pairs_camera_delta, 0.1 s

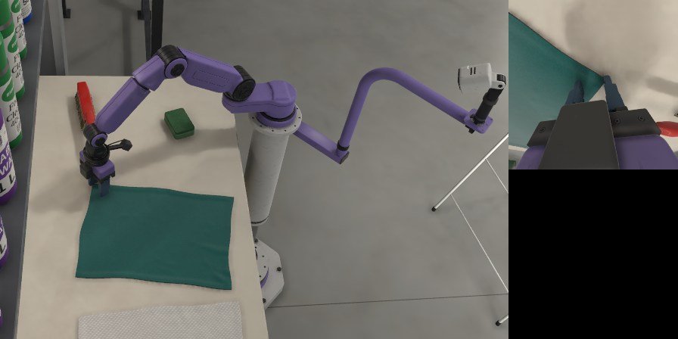R -437 46 1946, -13 63 77, -69 -61 38, 40. Camera 1597, 13 -63 -77

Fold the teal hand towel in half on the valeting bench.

position x=+0 y=+2 z=+2 rotation rx=+0.0 ry=+0.0 rz=+0.0
